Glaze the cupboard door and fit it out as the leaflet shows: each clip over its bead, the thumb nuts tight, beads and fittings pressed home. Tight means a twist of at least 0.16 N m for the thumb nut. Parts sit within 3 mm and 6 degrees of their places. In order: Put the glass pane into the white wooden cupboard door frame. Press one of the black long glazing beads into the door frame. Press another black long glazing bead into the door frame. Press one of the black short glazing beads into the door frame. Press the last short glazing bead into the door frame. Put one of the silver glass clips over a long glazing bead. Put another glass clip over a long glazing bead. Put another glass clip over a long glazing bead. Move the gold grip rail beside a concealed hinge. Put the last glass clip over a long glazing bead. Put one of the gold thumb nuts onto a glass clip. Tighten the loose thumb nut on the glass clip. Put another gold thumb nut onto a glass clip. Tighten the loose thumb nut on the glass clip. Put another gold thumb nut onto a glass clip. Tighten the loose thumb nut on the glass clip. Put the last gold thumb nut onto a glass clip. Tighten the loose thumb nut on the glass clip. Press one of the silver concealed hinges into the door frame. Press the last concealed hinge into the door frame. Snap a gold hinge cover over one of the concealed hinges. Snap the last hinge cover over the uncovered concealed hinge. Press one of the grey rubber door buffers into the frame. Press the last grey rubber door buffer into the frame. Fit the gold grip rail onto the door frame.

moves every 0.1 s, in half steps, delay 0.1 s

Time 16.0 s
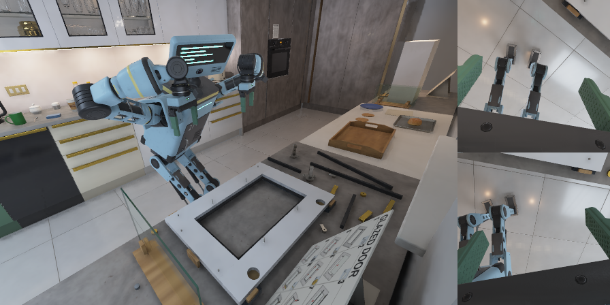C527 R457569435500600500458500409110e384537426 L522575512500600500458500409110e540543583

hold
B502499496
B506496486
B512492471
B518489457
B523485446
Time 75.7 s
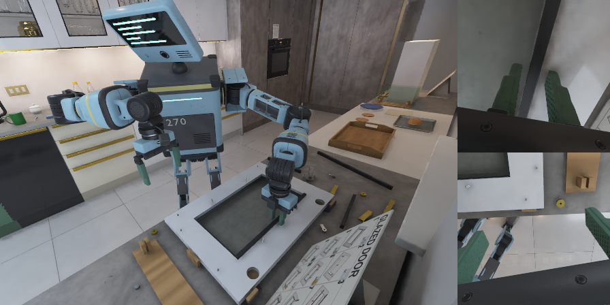C527 R443589390504600497439500421110e369539418 L535641385500600500567500426028e567572454

L498474500
L500446502
L513422511500494500500
L528420524500488502500
L555446542500482502500
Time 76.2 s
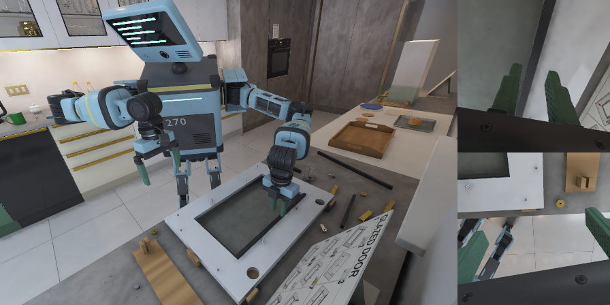C527 R443589390504600497439500421110e369539418 L537629387500600500569500428028e569568456

L576478561502474500500
L587494568502470500500
L587496568500470500500
L585496568500470500500
L583494566500470500500
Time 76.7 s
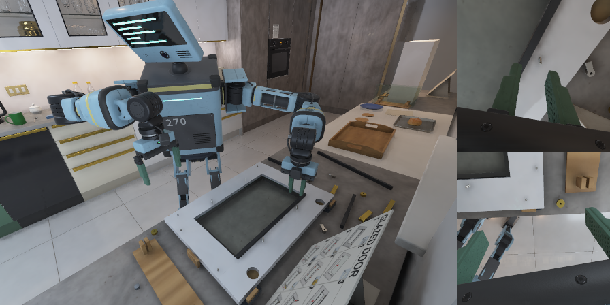C527 R443589390504600497439500421110e369539418 L558623403500600500585500447028e582563474

L581496566502472500500
L583498566502472500500
L585500566500470500500
L587500566500470500500
L585498566500472500500
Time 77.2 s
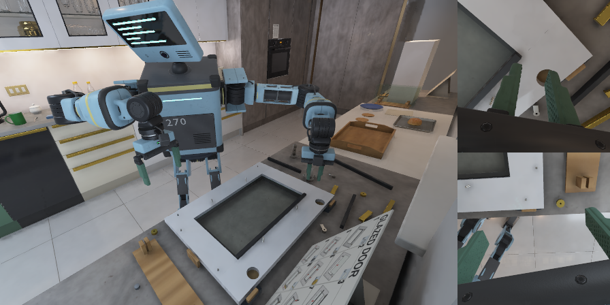C527 R443589390504600497439500421110e369539418 L580623421500600500596500472028e590558495

L583498566500472500500
L583498564500470500500
L583500566502470500500
L585498568500472500500
L585498568500472500500
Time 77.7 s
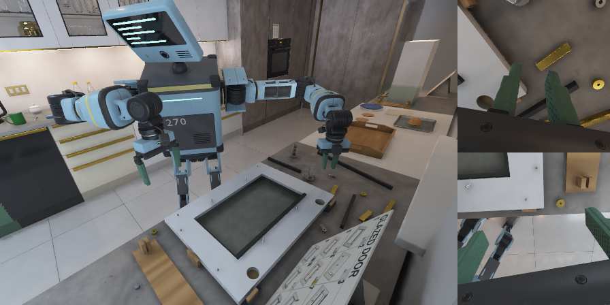C527 R443589390504600497439500421110e369539418 L603622439500600500600500499028e591553513

L587498566500470500500e499492538
L587502564500472500500
L587510564500474500500
L585522566502476500500
L583528562500478500500
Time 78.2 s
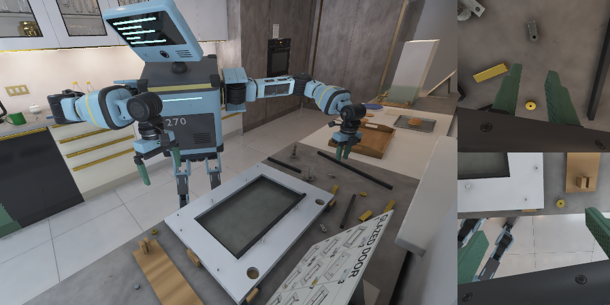C527 R443589390504600497439500421110e369539418 L626623457499600500597501525028e590550523

L580532558500480498500
L578540561500480498500
L574550559500480500500
L557568546500486500500
L536580528500492498500
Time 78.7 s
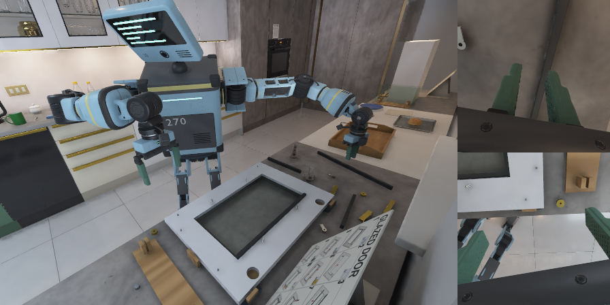C527 R443589390504600497439500421110e369539418 L647635474499600500590501543028e591552519

L517570511502496498500
L504550502
L500528498
hold
L500500500
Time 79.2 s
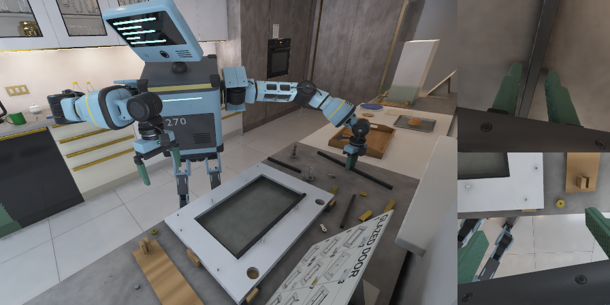C527 R443589390504600497439500421110e369539418 L650649476499600500589500545028e591558510

hold
L500500500500500500472
L498500500
hold
hold
hold
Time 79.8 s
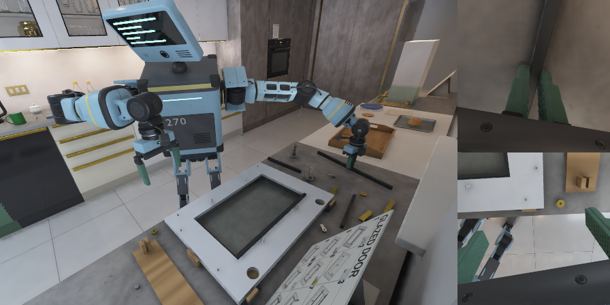C527 R443589390504600497439500421110e369539418 L650649476500600500589500545011e591558510

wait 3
L498474502
L496446504
L495424508
L493412509
L480410503500504500500e492474559
